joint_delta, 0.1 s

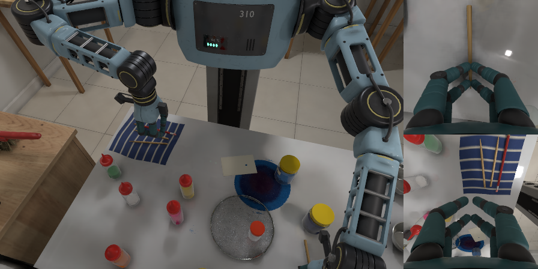R joints 100 65 -106 141 -93 82 81, 316 -190 150, 0 0 -100, -99 11 0, 6, tips 19 -11 131, 19 11 131, -19 7 130, -19 -7 130. L joints 73 24 -88 37 -95 75 110, 612 277 16, 0 0 -100, -11 99 0, 0, tips 19 7 131, 19 -7 131, -19 -7 131, -19 7 131. Torso joints 666. Base. Camera 730 46 735, -58 -14 -80, -18 98 -4

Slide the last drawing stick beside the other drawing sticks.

R500498501498502500500500i500501500m500499499r500501500 L498491506422508496450500t500499500i500502500m500501500r500499500 B500500500
